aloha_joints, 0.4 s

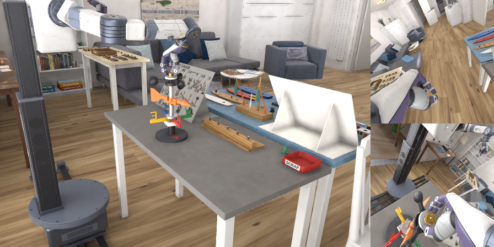R joints 54 75 -54 78 117 -99 -104, 440 -470 315, 1 1 -100, -29 96 0, 37, tips 15 20 124, 24 73 125, 6 73 125, -10 41 66, -21 39 59. L joints 49 101 -26 128 85 -75 57, 419 401 513, 5 -13 -99, -94 -35 0, 0, tips 15 -38 125, 16 -56 126, 6 -44 74, -10 -40 66, -22 -39 59. Torso joints 809. Base. Camera -224 -1683 598, 49 80 -36, 85 -52 0
[0.854, 1.771, -0.452, 2.235, 1.489, -1.317, 0.990, 0.00, 0.015, -0.038, 0.125, 0.016, -0.056, 0.126, 0.006, -0.044, 0.074, -0.010, -0.040, 0.066, -0.022, -0.039, 0.059, 0.942, 1.305, -0.939, 1.362, 2.044, -1.723, -1.819, 0.39, 0.015, 0.020, 0.124, 0.024, 0.073, 0.125, 0.006, 0.073, 0.125, -0.010, 0.041, 0.066, -0.021, 0.039, 0.059, 0.809, 0.000, 0.000, 0.000]

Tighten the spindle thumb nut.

[0.857, 1.777, -0.455, 2.240, 1.491, -1.312, 0.993, 0.00, 0.014, -0.039, 0.124, 0.016, -0.056, 0.126, 0.006, -0.044, 0.075, -0.010, -0.041, 0.066, -0.021, -0.039, 0.059, 1.063, 1.174, -1.020, 1.292, 1.877, -2.005, -2.184, 0.39, 0.015, 0.021, 0.124, 0.024, 0.073, 0.125, 0.006, 0.074, 0.125, -0.010, 0.041, 0.066, -0.021, 0.039, 0.059, 0.810, 0.000, 0.000, 0.000]
